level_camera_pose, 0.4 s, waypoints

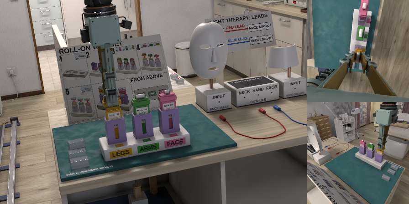R -161 410 1244, 0 100 0, 26 0 -96, 26. Camera 609, -3 33 94, 100 8 0
R460603561500600500526500404026

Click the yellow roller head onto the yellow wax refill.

R460604561500600500526500403016
